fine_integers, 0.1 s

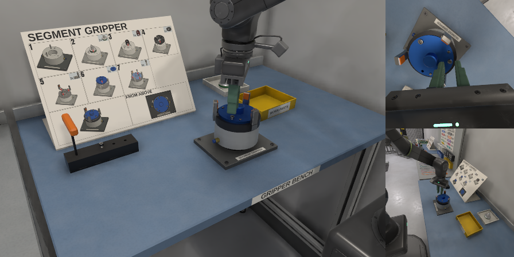R 453 143 136, 0 0 -100, -66 75 0, 19. Base. Camera -38 579 459, 72 -48 -51, -55 -84 1
45320,14266,13562,11056,-29394,-57,1947,0,0,0

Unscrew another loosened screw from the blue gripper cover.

45373,14301,12806,10569,-29578,-55,1947,-19,-17,-1
